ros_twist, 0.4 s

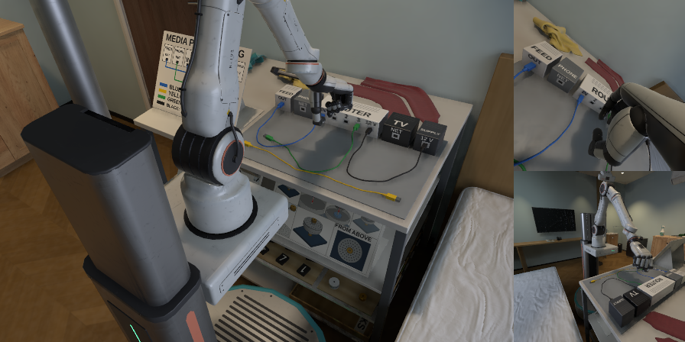R 602 7 88, -1 -8 -100, 99 -11 0, 10, tips 24 44 155, 25 89 157, 9 62 105, -14 57 94, -30 56 85. Base. Camera -373 -469 797, 59 48 -65, 58 -81 -8

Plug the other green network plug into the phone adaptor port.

twist: {linear: {x: -0.016, y: 0.048, z: 0.003}, angular: {x: -0.04, y: 0.08, z: 0.70}}
gripper: {position: 0.010}
thumb: {thumb_x: 0.000, thumb_y: 0.000, thumb_z: 0.000}
index: {index_x: 0.000, index_y: 0.000, index_z: 0.000}
middle: {middle_x: 0.000, middle_y: 0.000, middle_z: 0.000}
ring: {ring_x: 0.000, ring_y: 0.000, ring_z: 0.000}
little: {little_x: 0.000, little_y: 0.000, little_z: 0.000}
cmd_vel: {linear: {x: 0.000, y: 0.000}, angular: {z: 0.000}}
